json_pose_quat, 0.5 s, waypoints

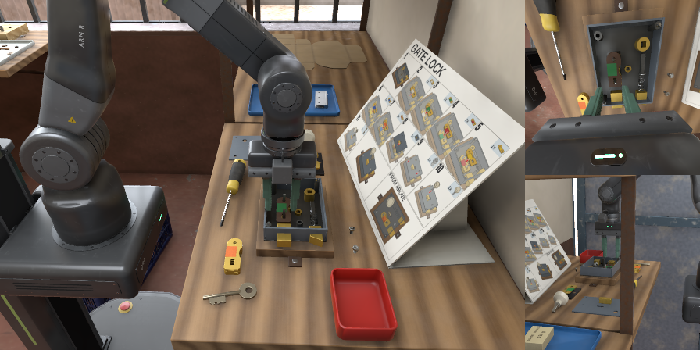R 441 -28 77, 0 0 -100, 100 1 0, 35. Camera 436 -558 537, -4 80 -60, 100 4 -1
{"arm": {"position": [0.441, -0.028, 0.077], "rotation": [0.000, -0.704, -0.710, 0.003], "gripper": 0.035}}

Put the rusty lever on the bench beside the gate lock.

{"arm": {"position": [0.448, -0.021, 0.046], "rotation": [0.001, -0.704, -0.710, 0.000]}}
